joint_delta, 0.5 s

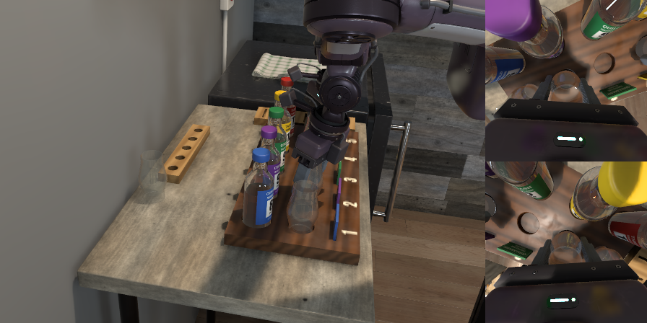R joints 103 37 -122 128 -59 -14 147, 368 -111 921, 15 8 -98, 48 -88 0, 56. L joints 102 29 -120 126 -60 -16 155, 369 73 921, 18 -9 -98, -46 -89 0, 54. Torso joints 777. Base. Camera 351 894 1414, 15 -86 -49, -98 -19 4

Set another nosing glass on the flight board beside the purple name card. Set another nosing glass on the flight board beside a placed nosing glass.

R486497494491510487491497 L487496494492508488494497
